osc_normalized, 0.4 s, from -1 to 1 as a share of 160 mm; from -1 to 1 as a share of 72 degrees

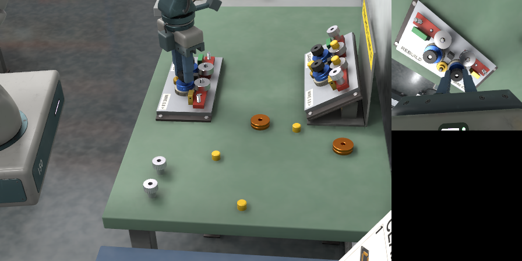R 447 202 61, 1 0 -100, 55 -83 0, 25. Base. Camera 502 -984 790, -3 80 -60, 100 -2 -7

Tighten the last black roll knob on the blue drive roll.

[0.000, 0.000, 0.000, 0.007, 0.004, -0.706, 0.75, 0.000, 0.000, 0.000]
